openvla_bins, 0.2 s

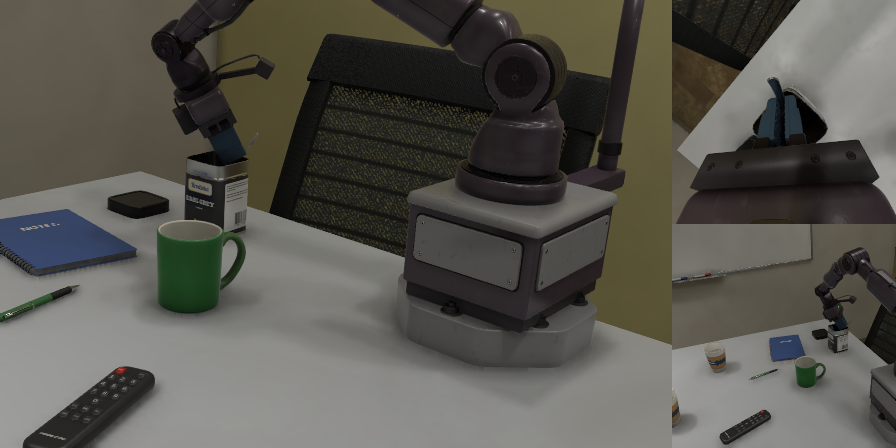R -157 -108 1447, 39 81 43, 28 34 -90, 7. Camera 479, 7 -95 -31

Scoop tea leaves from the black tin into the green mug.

133 125 129 121 119 155 0
